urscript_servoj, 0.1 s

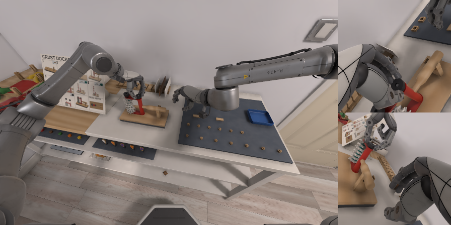R joints 94 64 -94 125 -151 32 -99, 577 -52 134, 31 28 -91, 66 62 42, 40, tips 14 23 134, 26 79 135, 7 79 136, -11 43 71. L joints 54 52 -28 102 -111 81 -169, 619 156 160, 0 0 -100, -80 60 0, 21, tips 15 -31 134, 26 -68 135, 7 -67 135, -11 -47 60. Torso joints 632. Base. Head 0 46. Camera 137 1 532, 70 0 -72, 0 -100 0
servoj([1.6436, 1.1200, -1.6349, 2.1755, -2.6428, 0.5648, -1.7366]) # right
rq_move(157) # right
set_thumb([0.014, 0.023, 0.134]) # right
set_index([0.026, 0.079, 0.135]) # right
set_middle([0.007, 0.079, 0.136]) # right
set_ring([-0.011, 0.043, 0.071]) # right
servoj([0.9354, 0.9020, -0.4916, 1.7855, -1.9397, 1.4150, -2.9500]) # left
rq_move(204) # left
set_thumb([0.015, -0.031, 0.134]) # left
set_index([0.026, -0.068, 0.135]) # left
set_middle([0.007, -0.067, 0.135]) # left
set_ring([-0.011, -0.047, 0.060]) # left
set_torso([0.632])
set_base([0.000, 0.000, 0.0000])
set_head([0.0024, 0.7970])

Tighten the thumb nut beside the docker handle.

servoj([1.6436, 1.1223, -1.6345, 2.1772, -2.6427, 0.5643, -1.7367]) # right
set_thumb([0.014, 0.022, 0.134]) # right
servoj([1.0187, 0.9930, -0.6553, 1.7608, -1.8088, 1.2749, -2.9998]) # left
rq_move(240) # left
set_thumb([0.014, -0.058, 0.124]) # left
set_index([0.024, -0.053, 0.130]) # left
set_middle([0.006, -0.056, 0.130]) # left
set_ring([-0.011, -0.046, 0.060]) # left
set_head([0.0035, 0.7967])
